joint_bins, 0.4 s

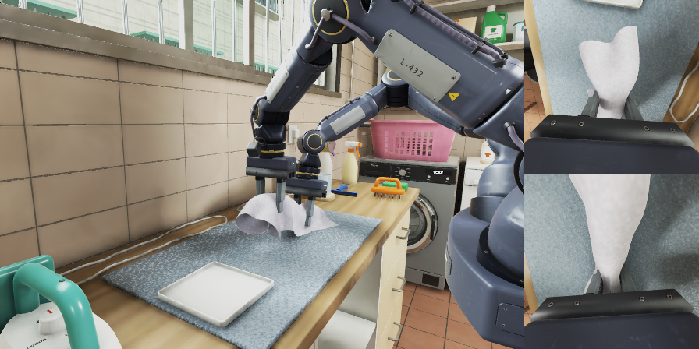R joints 15 59 32 86 -48 51 -52, 535 -99 24, 0 21 -98, 100 -1 0, 26. L joints -10 54 13 76 -33 62 -53, 551 55 101, 0 0 -100, 100 0 0, 39. Torso joints 525. Base. Camera 187 697 305, 51 -84 -17, -86 -52 1

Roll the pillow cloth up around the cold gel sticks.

128 127 128 129 127 127 128 48 128 128 128 128 128 128 128 85 128 128 128 128
